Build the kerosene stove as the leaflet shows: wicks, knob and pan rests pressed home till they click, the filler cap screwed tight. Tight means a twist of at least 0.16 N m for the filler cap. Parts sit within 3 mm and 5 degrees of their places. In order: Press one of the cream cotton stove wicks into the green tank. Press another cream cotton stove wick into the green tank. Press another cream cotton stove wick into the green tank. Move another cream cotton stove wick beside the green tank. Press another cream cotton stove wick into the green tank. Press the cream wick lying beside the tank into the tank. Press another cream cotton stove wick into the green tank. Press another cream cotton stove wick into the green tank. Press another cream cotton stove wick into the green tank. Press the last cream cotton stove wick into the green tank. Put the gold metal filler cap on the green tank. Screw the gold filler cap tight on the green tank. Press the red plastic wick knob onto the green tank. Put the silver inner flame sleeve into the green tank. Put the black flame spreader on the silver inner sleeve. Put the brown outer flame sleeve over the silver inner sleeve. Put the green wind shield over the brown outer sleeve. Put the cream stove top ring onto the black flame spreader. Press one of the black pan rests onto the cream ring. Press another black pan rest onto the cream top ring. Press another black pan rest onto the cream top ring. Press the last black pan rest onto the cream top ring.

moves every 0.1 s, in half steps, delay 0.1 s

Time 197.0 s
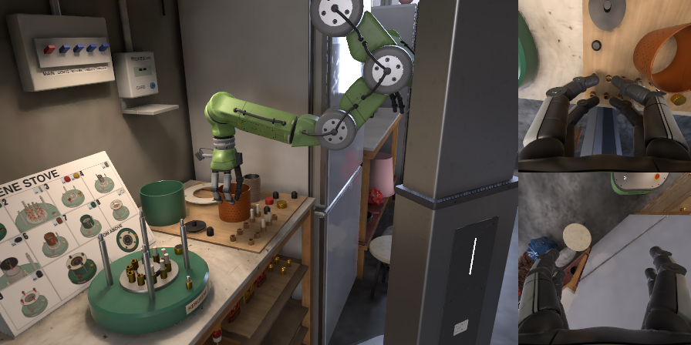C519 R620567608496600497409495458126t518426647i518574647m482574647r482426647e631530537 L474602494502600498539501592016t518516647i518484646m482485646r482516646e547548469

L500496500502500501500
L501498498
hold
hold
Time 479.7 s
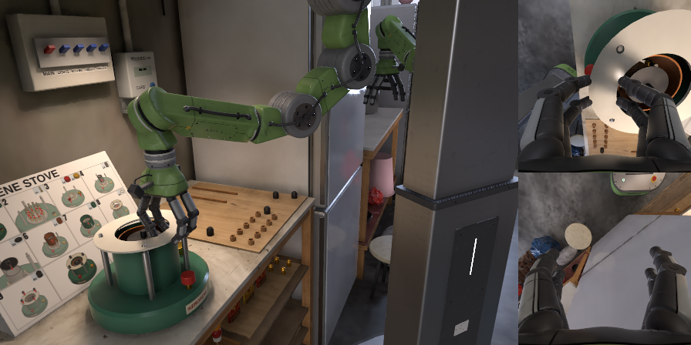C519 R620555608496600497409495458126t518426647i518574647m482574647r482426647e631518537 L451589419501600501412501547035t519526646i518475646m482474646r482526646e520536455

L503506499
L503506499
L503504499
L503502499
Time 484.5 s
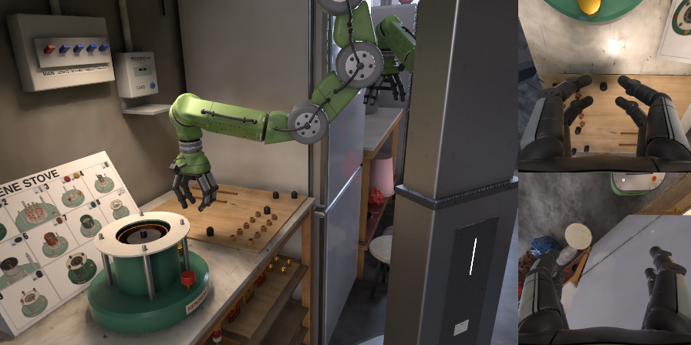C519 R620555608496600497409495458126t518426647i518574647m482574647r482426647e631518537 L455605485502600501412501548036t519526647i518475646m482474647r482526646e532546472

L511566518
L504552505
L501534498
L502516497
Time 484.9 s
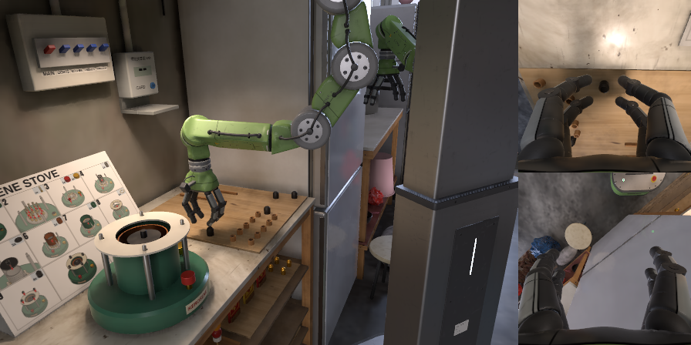C519 R620555608496600497409495458126t518426647i518574647m482574647r482426647e631518537 L457617489502600501412501548036t519526647i518474646m482474647r482526646e532548472

hold
hold
L504510498t500497500i500502500m500502500r500498500
L504522498t500495499i500506499m500506499r500495499
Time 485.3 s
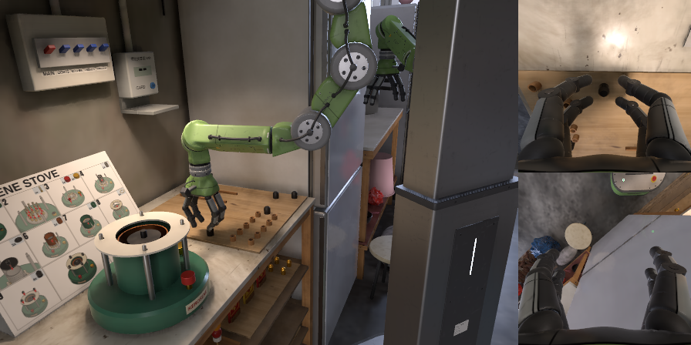C519 R620555608496600497409495458126t518426647i518574647m482574647r482426647e631518537 L457619489501600501412500548036t519526647i518475646m482474647r482526646e532549472

L504528498t500498500i500502500m500502500r500498500
L501528498
L503524499
L501514498
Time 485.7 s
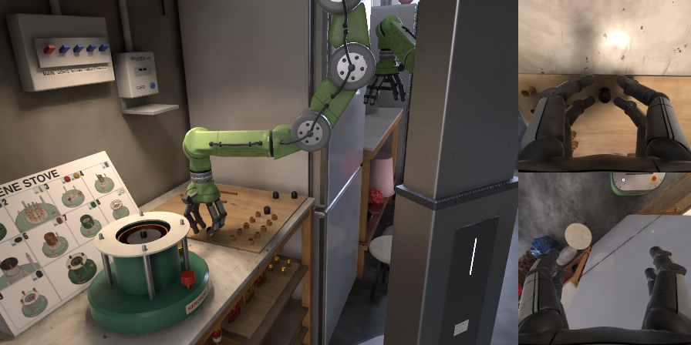C519 R620555608496600497409495458126t518426647i518574647m482574647r482426647e631518537 L458625489501600501412501548030t519523647i518477646m482477646r482523646e532549472

L501508498
L501504498
hold
hold
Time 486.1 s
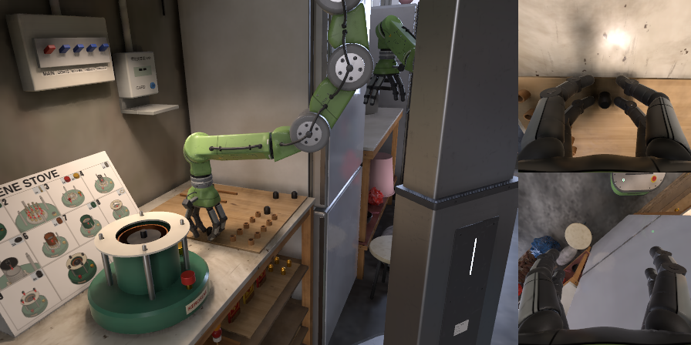C519 R620555608496600497409495458126t518426647i518574647m482574647r482426647e631518537 L458627489501600501412500548030t519523647i518477646m482477646r482523646e532550472

hold
Lt500494500i500505500m500505500r500495500
Lr500490500
Lt500494500i500505500m500505500r500496500
Lt500495500i500505500m500505500r500495500
Li500505500m500499500r500501500
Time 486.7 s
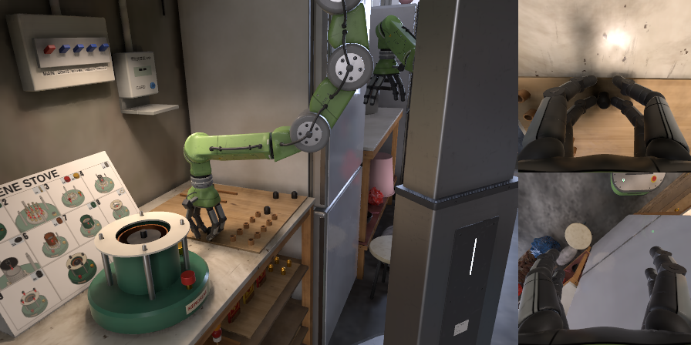C519 R620555608496600497409495458126t518426647i518574647m482574647r482426647e631518537 L458627489501600501412500548019t519517647i518482646m482481647r482517647e532550472

Lt500497499i500504499m500505499r500495499
Lt500492496i500511495m500514495r500486495
Lt500487493i500518491m500522490r500478490
Lm500522490r500478490
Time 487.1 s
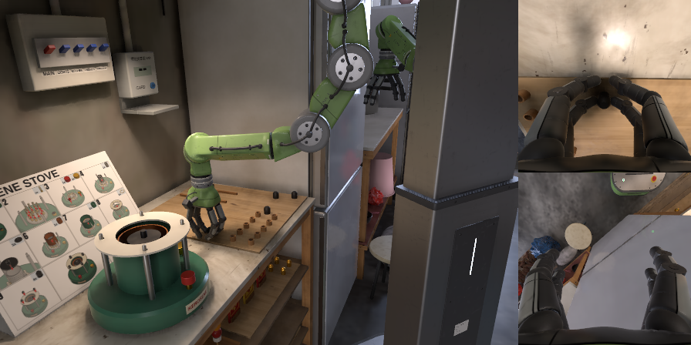C519 R620555608496600497409495458126t518426647i518574647m482574647r482426647e631518537 L458627489501600501412500548002t519509644i518491643m482483646r482516646e532550472

Lt500494497i500508496m500520491r500480491
Lt500495498r500480491
Li500508497
hold
L503496499
L503490499t500495498i500507497m500519492r500481492
L501482498t500496498i500506497m500518493r500482492
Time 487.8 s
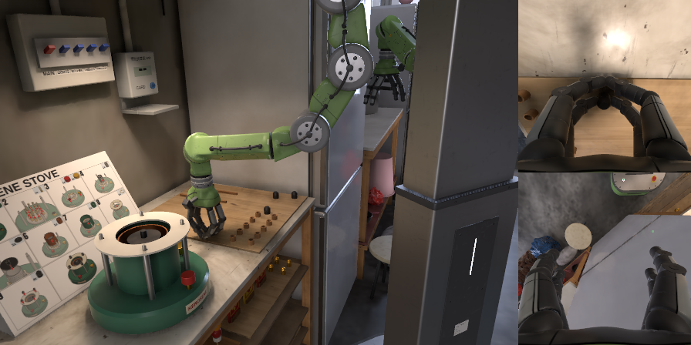C519 R620555608496600497409495458126t518426647i518574647m482574647r482426647e631518537 L458627489501600501412500548000t519507643i518495642m482484646r482515646e532550472

L501474498i500505497m500517493
L500458493t500497499i500505498r500483493
L496434486i500504498m500516494
L491418476
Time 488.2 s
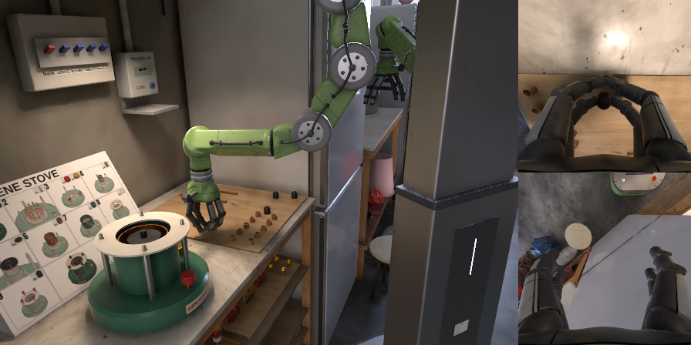C519 R620555608496600497409495458126t518426647i518574647m482574647r482426647e631518537 L457619488501600501412500548000t519507643i518495642m482484646r482515646e533548472

L484412463r500484493
L477412455i500504498m500515494r500484494
L475412451t500498498i500503498r500485494
L472416447t500498498m500514494
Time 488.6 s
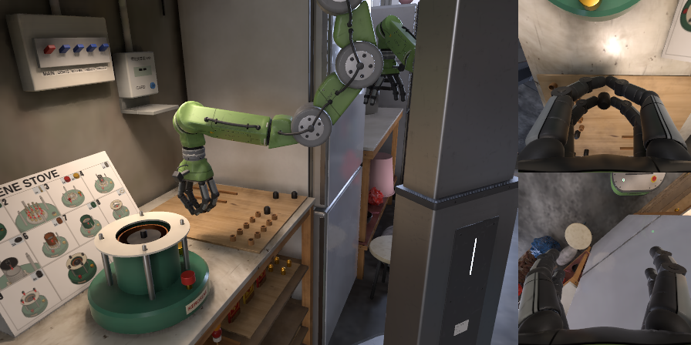C519 R620555608496600497409495458126t518426647i518574647m482574647r482426647e631518537 L453601480500600502412499548000t519507644i518495642m482484646r482515646e530544471

L469420441t500498499i500503499r500486494
L465432432t500496498i500506497m500518492r500482492
L459446423t500493497i500510495m500522490r500478490
L454464419
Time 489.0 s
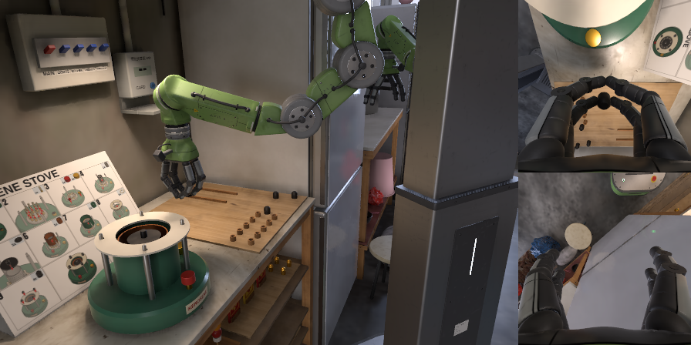C519 R620555608496600497409495458126t518426647i518574647m482574647r482426647e631518537 L447586469501600502412500548000t519507643i518495642m482484646r482515646e524539469

L450474414
L448480413i500509496m500521491
L447484415i500508496r500479490
L446488416t500494498m500520492r500480491
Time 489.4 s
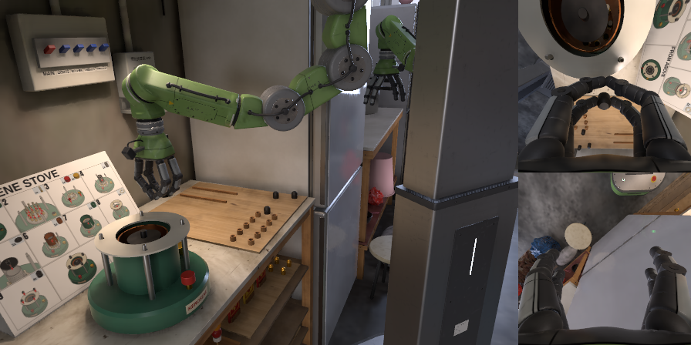C519 R620555608496600497409495458126t518426647i518574647m482574647r482426647e631518537 L435580449502600502412500548000t519507643i518495642m482484646r482515646e508532461

L446490416t500495498
L445494415i500507497m500519492
L442496416i500506497r500481492
L445496423t500496498m500518493r500482493
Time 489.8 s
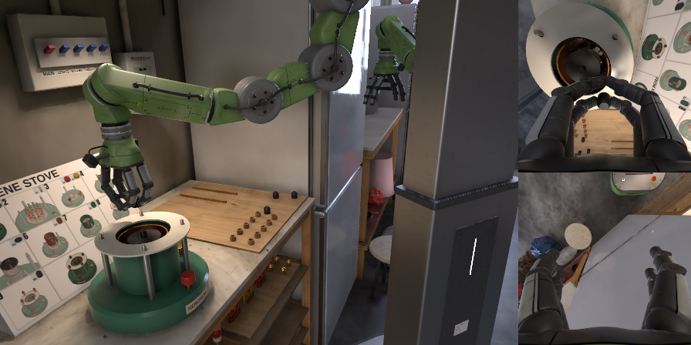C519 R620555608496600497409495458126t518426647i518574647m482574647r482426647e631518537 L424579433502600502412501548000t519507643i518495642m482484646r482515646e498527455

L454496432i500505498m500517493r500483493
L465498448t500497498
L477498464r500483493
L487498479i500505498m500516494
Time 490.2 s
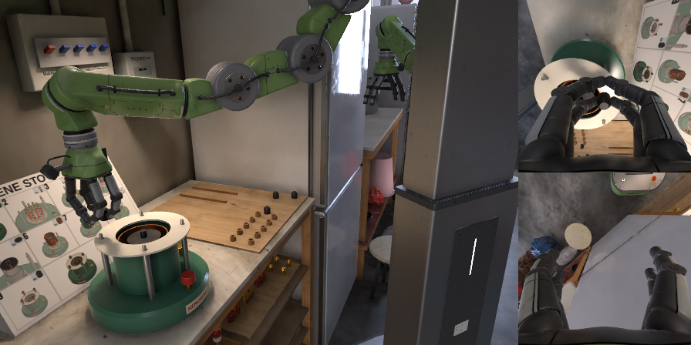C519 R620555608496600497409495458126t518426647i518574647m482574647r482426647e631518537 L414579419502600502412501548000t519507643i518495642m482484646r482515646e486518446

Lt500496498i500506497m500517493
Lt500495498i500507497m500519493r500481492
Li500507496m500520491r500480491
Lt500494498m500520492
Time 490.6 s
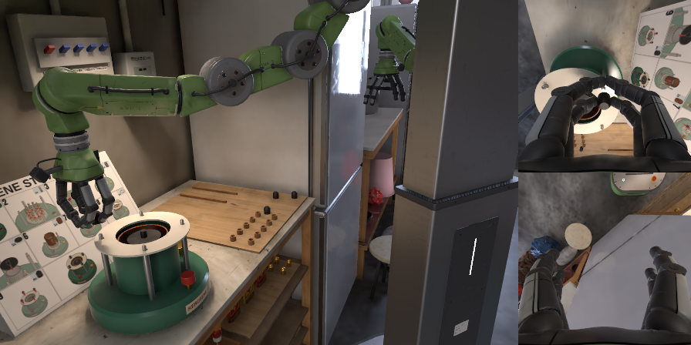C519 R620555608496600497409495458126t518426647i518574647m482574647r482426647e631518537 L412579416501600502412500548000t519507643i518495642m482484646r482515646e484516445

L503504499t500495498i500507497m500519492r500481492
L505512499i500506497m500518493
L505518499t500496498i500505498m500517493r500482493
L505520499t500497498r500483493
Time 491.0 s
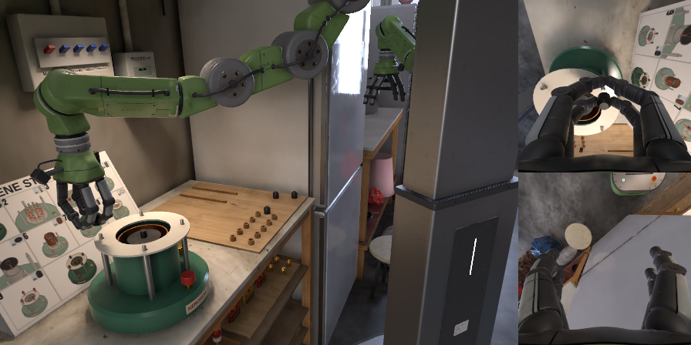C519 R620555608496600497409495458126t518426647i518574647m482574647r482426647e631518537 L412581416501600501412500548000t519507643i518495642m482484646r482515646e485517445

L504516500i500504498m500516494r500484493
L503510499t500497499
L503506499t500496499i500505498r500483493
Lt500496498i500506497m500518493r500482492
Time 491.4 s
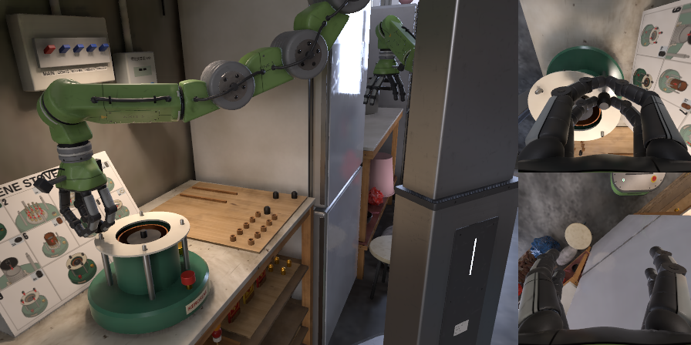C519 R620555608496600497409495458126t518426647i518574647m482574647r482426647e631518537 L412584416501600501412500548000t519507643i518495642m482484646r482515646e485518445

Lm500517493r500483493
Lt500497498i500504498m500516494r500484493
Lr500484494
Li500505498r500483493
L504500498t500496498m500517493
L504502498i500506497m500518493r500482492
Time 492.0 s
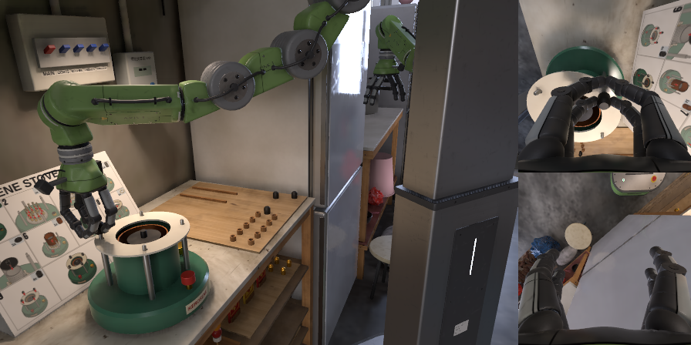C519 R620555608496600497409495458126t518426647i518574647m482574647r482426647e631518537 L412585416501600501412500548000t519507643i518495642m482484646r482515646e485518445

L503502499
L503504499
L503504499
L503502499
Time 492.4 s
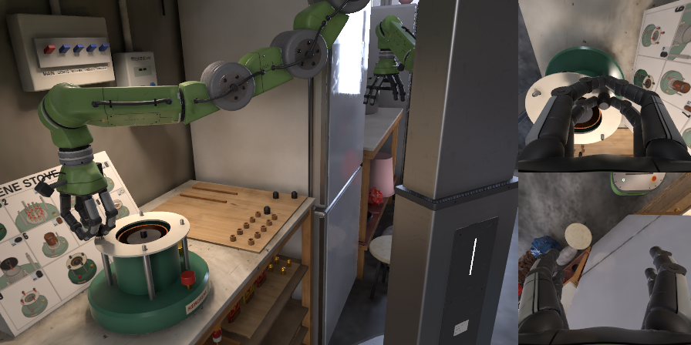C519 R620555608496600497409495458126t518426647i518574647m482574647r482426647e631518537 L412586416501600501412500548000t519507643i518495642m482484646r482515646e485518445

hold
Lt500495498
L504498500
hold
Lt500496498
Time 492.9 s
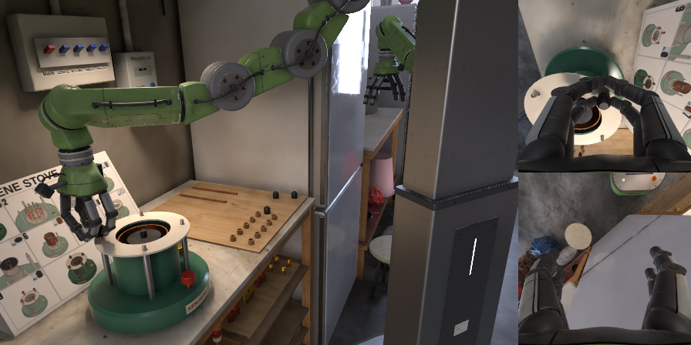C519 R620555608496600497409495458126t518426647i518574647m482574647r482426647e631518537 L412586416501600501412500548000t519507643i518495642m482484646r482515646e485518445

hold
L503500499i500505498m500517493r500483493
L503502499
L503504499
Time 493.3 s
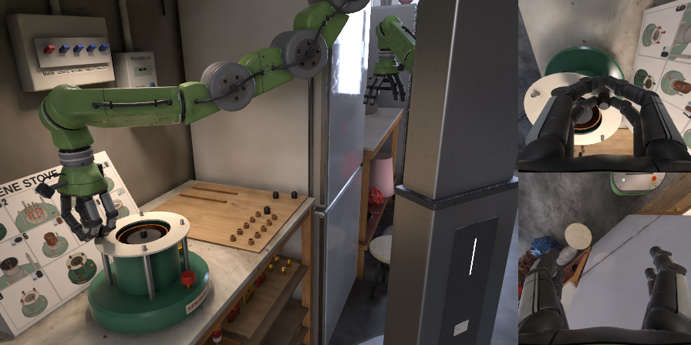C519 R620555608496600497409495458126t518426647i518574647m482574647r482426647e631518537 L412587416501600501412500548000t519507643i518495642m482484646r482515646e485518445

L503504499
L503502499t500497498
L503500499
hold
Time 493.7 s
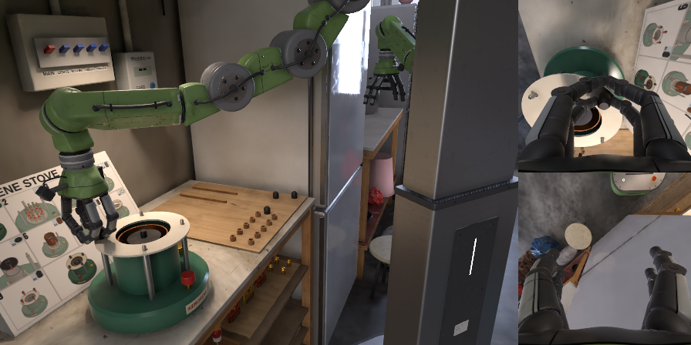C519 R620555608496600497409495458126t518426647i518574647m482574647r482426647e631518537 L412588416501600501412500548000t519507643i518495642m482484646r482515646e485518445

Lt500495498i500506497m500518492r500482492
Lt500494497i500508496m500520491r500480491
L504498498m500521491r500479491
L504502498
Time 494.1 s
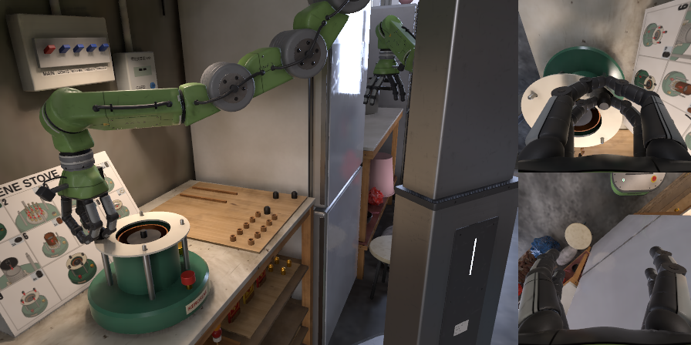C519 R620555608496600497409495458126t518426647i518574647m482574647r482426647e631518537 L412588416501600501412500548000t519507643i518495642m482484646r482515646e485518445

L503504499m500520491r500480491
hold
L504502500
L503502499
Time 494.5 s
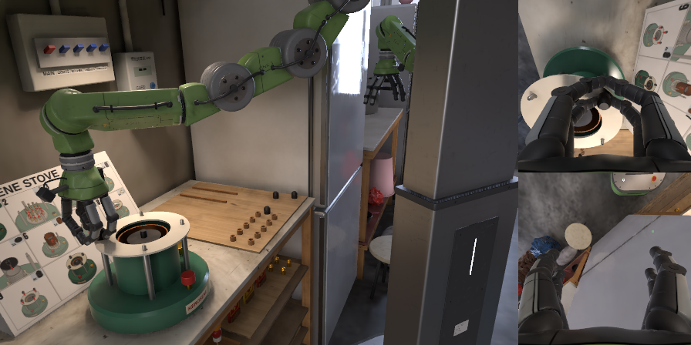C519 R620555608496600497409495458126t518426647i518574647m482574647r482426647e631518537 L412589416501600501412500548000t519507643i518495642m482484645r482515646e485518445

Lm500520492
hold
Li500508496r500480491
hold
L503502499
L503504499
hold
L505506499
hold
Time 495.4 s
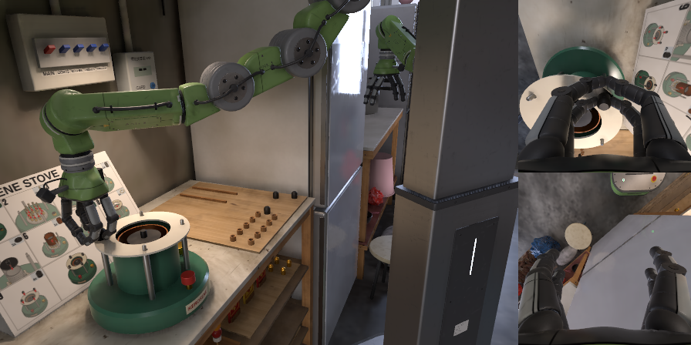C519 R620555608496600497409495458126t518426647i518574647m482574647r482426647e631518537 L412589416501600502412500548000t519507643i518495642m482484645r482515645e484518444

hold
Lt500494497
L503508499
L503510499
hold
Li500509496m500521491r500480491
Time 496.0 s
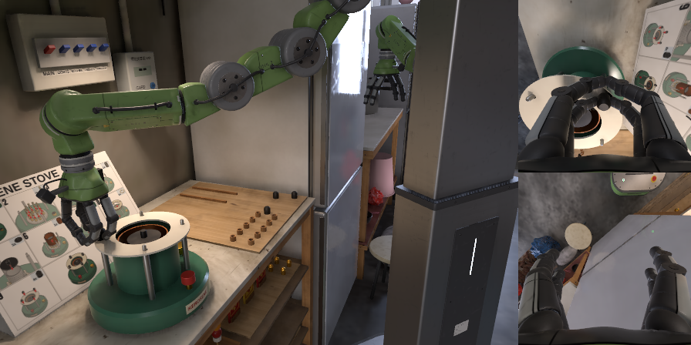C519 R620555608496600497409495458126t518426647i518574647m482574647r482426647e631518537 L412589416501600502412500548000t519507643i518495642m482484645r482514645e484518444

hold
hold
L504512500t500493497
Li500509495r500479491
L505514499
hold
Lt500494497i500508496m500520492r500480492
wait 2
L504510500
L504504500
L504500500r500480492
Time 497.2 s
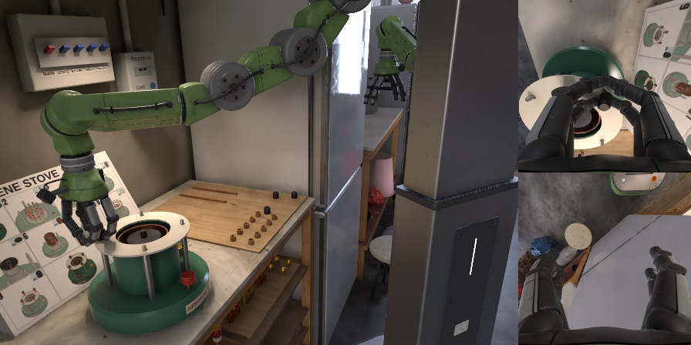C519 R620555608496600497409495458126t518426647i518574647m482574647r482426647e631518537 L412589416501600502412500548000t519507643i518495642m482484645r482515645e484518444

L503496499m500519492
L504494500i500507496
L504494500t500495498i500507497r500481492
hold
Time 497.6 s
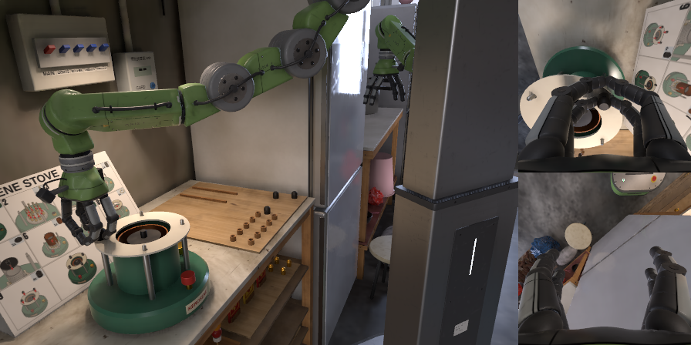C519 R620555608496600497409495458126t518426647i518574647m482574647r482426647e631518537 L412589416501600502412500548000t519507643i518495642m482484645r482515646e485519445

Li500507497m500519493
Lm500518493r500481492
Li500506497r500482492
Lt500496498i500505498m500517493r500483493
L503494499m500516493
Lt500497498
Li500504498
Lm500516494r500484494
Lt500496498i500505497m500517493r500483493
Lt500495498i500507497m500518492r500481492
Li500507497m500519492
L503496499
L504498500i500506497m500518492
Lt500496498i500505497r500482492
Li500505498m500517493r500483493
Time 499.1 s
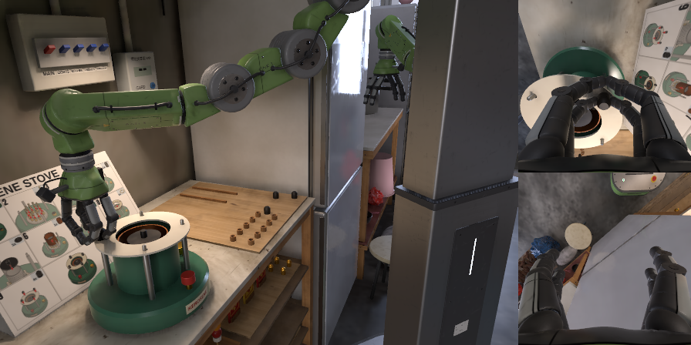C519 R620555608496600497409495458126t518426647i518574647m482574647r482426647e631518537 L412589416501600501412500548000t519507643i518495642m482484646r482515646e485519445

hold
Li500504498m500516493
Lt500497499r500484494
L503498499t500502500i500499500m500510496r500490496
Lt500511502i500488503m500499499r500502499
Lt500517503i500480504m500491500r500510500
Lt500515503i500482504m500490501r500511501
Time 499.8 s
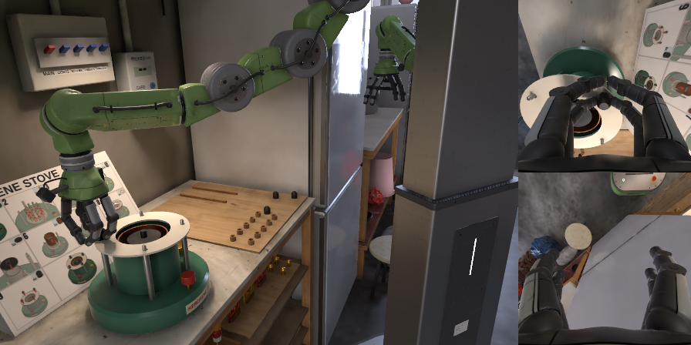C519 R620555608496600497409495458126t518426647i518574647m482574647r482426647e631518537 L412589416501600501412500548017t519518645i518485645m482481646r482518646e485519445

Lr500509501
Lr500504501
Lm500499500r500501500
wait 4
L503490499
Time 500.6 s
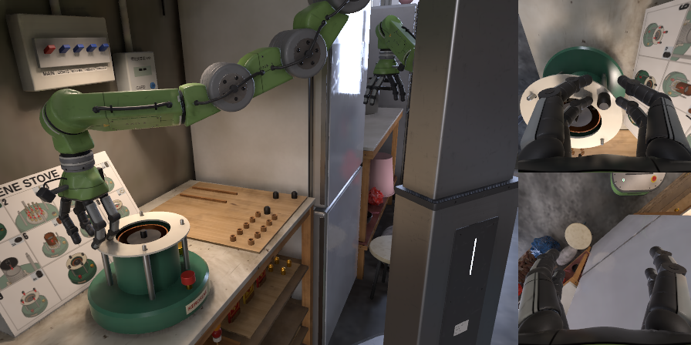C519 R620555608496600497409495458126t518426647i518574647m482574647r482426647e631518537 L412589416501600501412500548035t519526647i518474647m482474647r482526646e485518445

L503482499
L504474498
L508468502
L520460525
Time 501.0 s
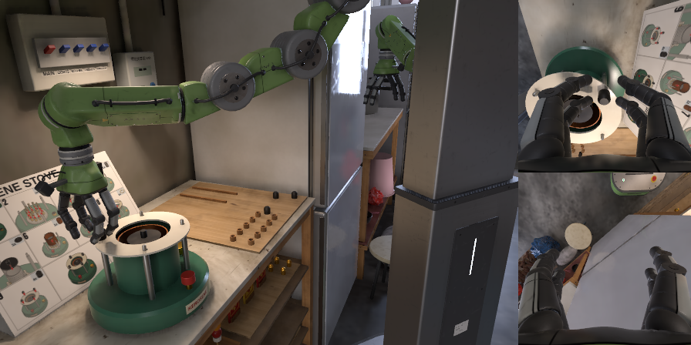C519 R620555608496600497409495458126t518426647i518574647m482574647r482426647e631518537 L412584416501600501412500548036t519526647i518474647m482474647r482526646e485518445

L537460551
L553474572
L563490587
L566502591
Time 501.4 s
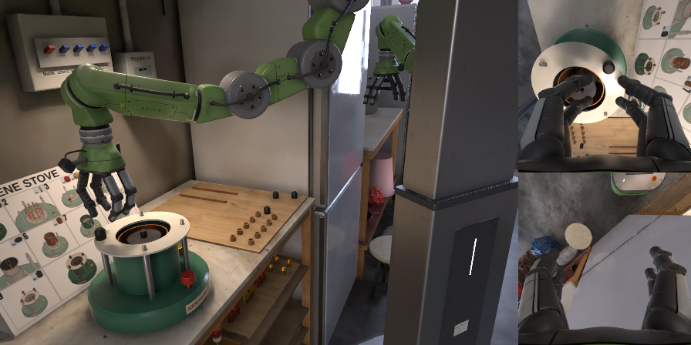C519 R620555608496600497409495458126t518426647i518574647m482574647r482426647e631518537 L422578431500600501412499548036t519526647i518474647m482474647r482526646e497526454

L564506590
L563508591
L563512591
L562516593
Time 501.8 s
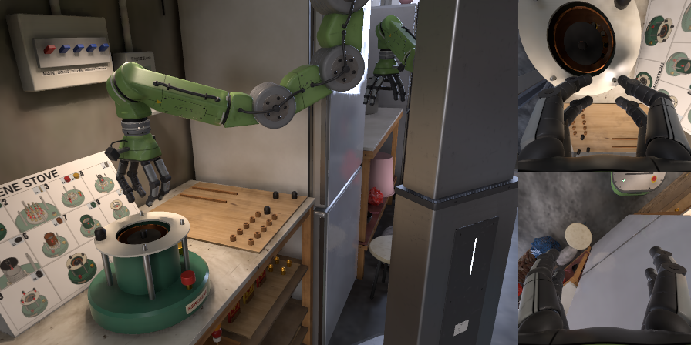C519 R620555608496600497409495458126t518426647i518574647m482574647r482426647e631518537 L435580450500600501412500548036t519526647i518474647m482474647r482526646e511533463

L562520593
L561522590
L562524589
L560524588
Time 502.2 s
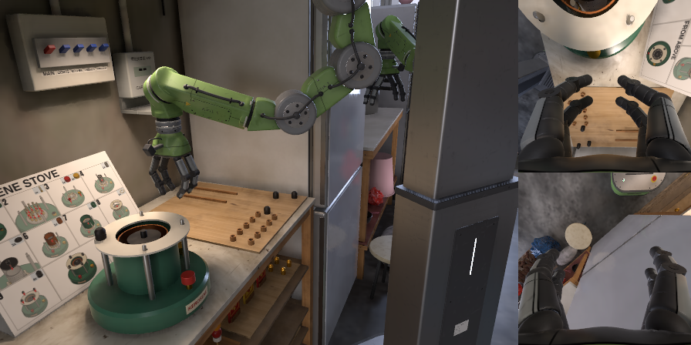C519 R620555608496600497409495458126t518426647i518574647m482574647r482426647e631518537 L448584470500600501412500548036t519526647i518474647m482474647r482526646e524539469

L560528588
L561530586
L562532584
L562532584
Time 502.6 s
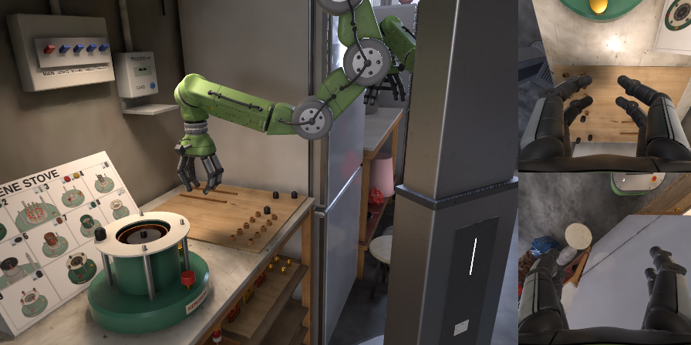C519 R620555608496600497409495458126t518426647i518574647m482574647r482426647e631518537 L461591489501600501412500548036t519526647i518474647m482474647r482526646e535543472

L562532584
L562532584
L562534584
L561534586
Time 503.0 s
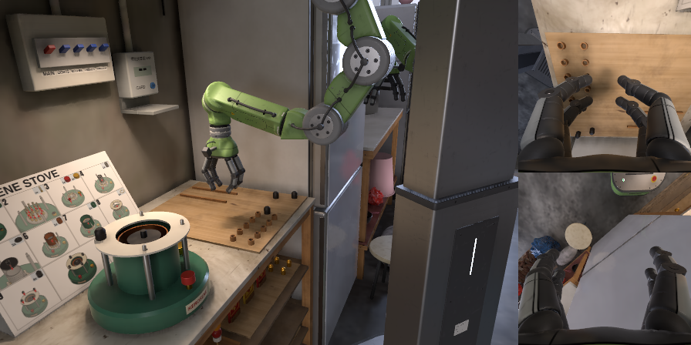C519 R620555608496600497409495458126t518426647i518574647m482574647r482426647e631518537 L474598507501600500412500548036t519526647i518474647m482474647r482526646e542546471

L560534585
L562534584
L563534582
L562532584
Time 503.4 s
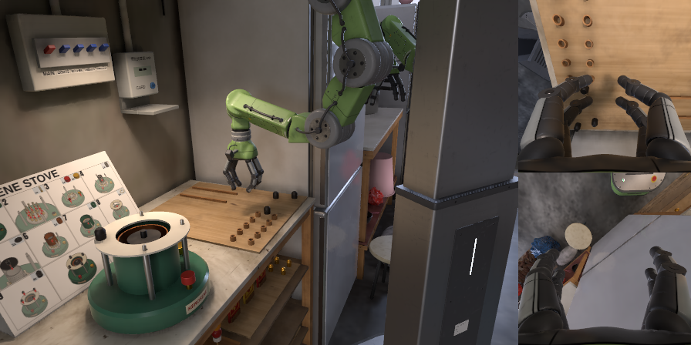C519 R620555608496600497409495458126t518426647i518574647m482574647r482426647e631518537 L488605526501600500412500548036t519526647i518474647m482474647r482526646e543549472

L561532583
L560534585
L557536581
L553534572
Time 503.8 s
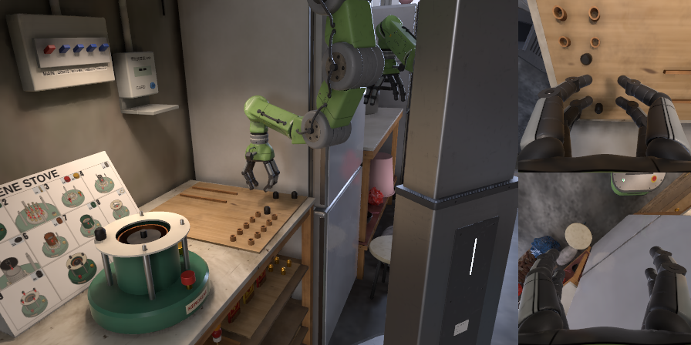C519 R620555608496600497409495458126t518426647i518574647m482574647r482426647e631518537 L501613544501600500412500548036t519526647i518474647m482474647r482526646e541550478

L544532560
L532524544
L521514528
L509506512
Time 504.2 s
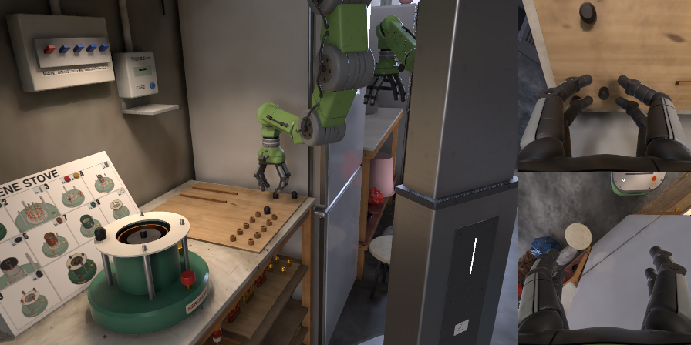C519 R620555608496600497409495458126t518426647i518574647m482574647r482426647e631518537 L508619554501600501412500548036t519526647i518474647m482474647r482526646e540550484

L502502504
hold
hold
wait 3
L498500496
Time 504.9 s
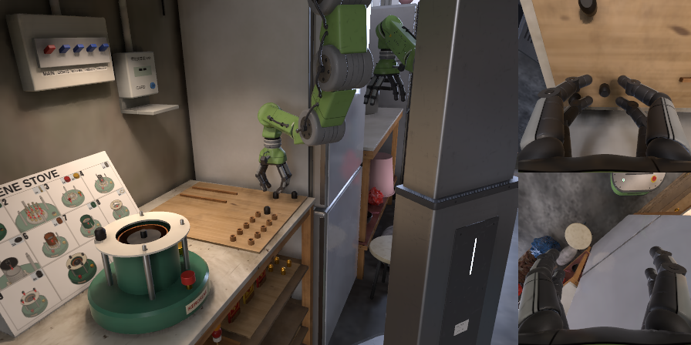C519 R620555608496600497409495458126t518426647i518574647m482574647r482426647e631518537 L508619554501600501412500548036t519526647i518474647m482474647r482526646e540550484

hold
hold
hold
L500510500t500498499i500503499m500502499r500498499
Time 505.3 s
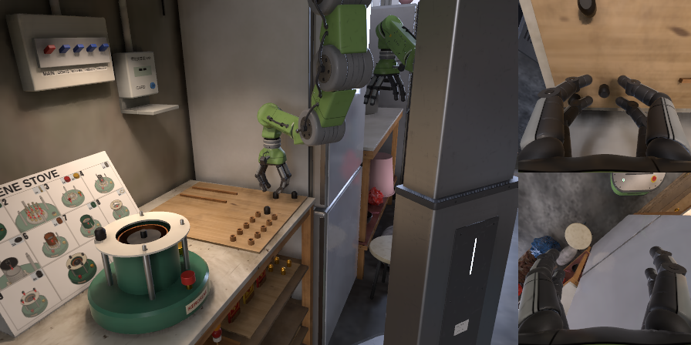C519 R620555608496600497409495458126t518426647i518574647m482574647r482426647e631518537 L508619554501600501412500548036t519526647i518474647m482474647r482526646e540550484

L502522501t500492498i500510497m500510498r500490498
L503528499t500498500i500503500m500502500r500498500
L501528498t500493499i500509498m500509498r500491498
L499522497t500503501i500496501m500497501r500503501
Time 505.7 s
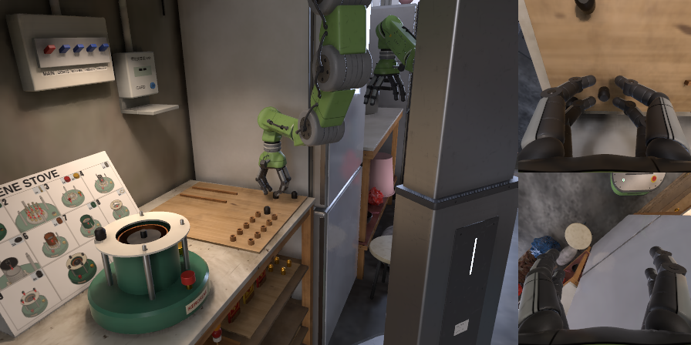C519 R620555608496600497409495458126t518426647i518574647m482574647r482426647e631518537 L508624554501600501412501548026t519521646i518480646m482479646r482521646e539551485

L499514497i500496501
L502508497t500504501
hold
L501500498
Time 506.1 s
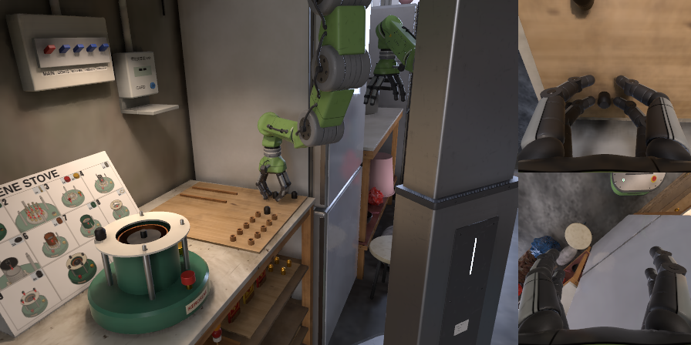C519 R620555608496600497409495458126t518426647i518574647m482574647r482426647e631518537 L508627554501600501412500548030t519523647i518477646m482477646r482523646e539551485

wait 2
Lt500495500i500505500m500505500r500495500
Lm500510500r500490500
Lt500494500m500505500r500496500
Lt500495500i500505500m500505500r500495500
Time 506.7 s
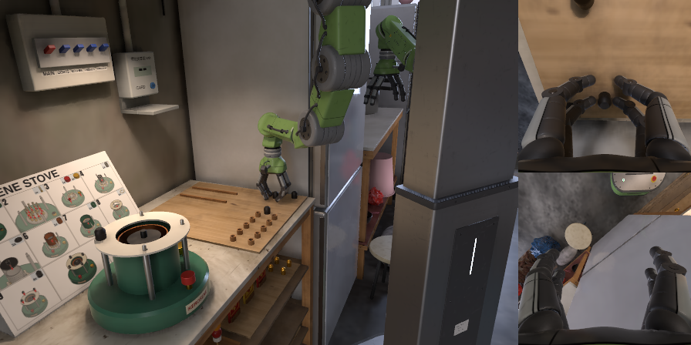C519 R620555608496600497409495458126t518426647i518574647m482574647r482426647e631518537 L508627554501600501412500548022t519519647i518481646m482482647r482518647e539551485

Lt500495500m500499500r500501500
Lt500499500i500501500m500502500r500499500
Lt500495498i500507498m500510497r500491497
Lt500490495i500515494m500518493r500482493
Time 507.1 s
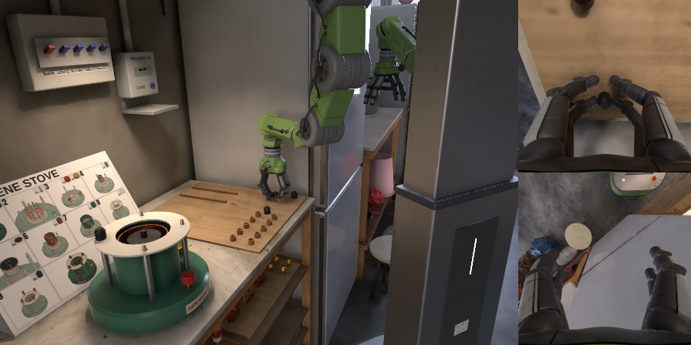C519 R620555608496600497409495458126t518426647i518574647m482574647r482426647e631518537 L508627554501600501412500548014t519514647i518484646m482483647r482518647e539551485

Lt500486493i500520490m500523489r500477489
Lt500492496i500513494m500521491r500479491
Lt500496498i500506497m500519492r500481492
Lm500518492
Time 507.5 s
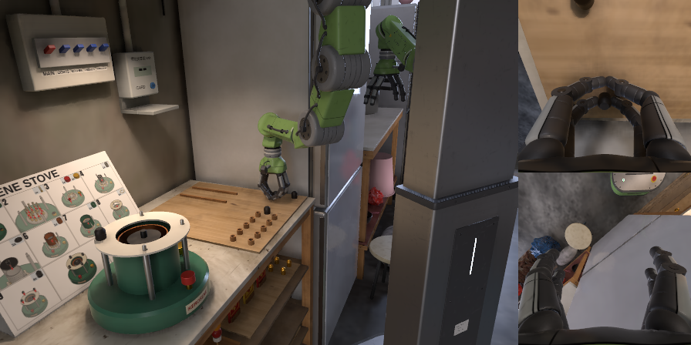C519 R620555608496600497409495458126t518426647i518574647m482574647r482426647e631518537 L508627554501600501412500548000t519507643i518495642m482485646r482516646e539551485

Lt500497499r500482493
L501496498i500505498
L501490498m500517493r500483493
L501482498i500504498
L501474498t500497499m500516494
L494460490t500498499i500504498r500484494
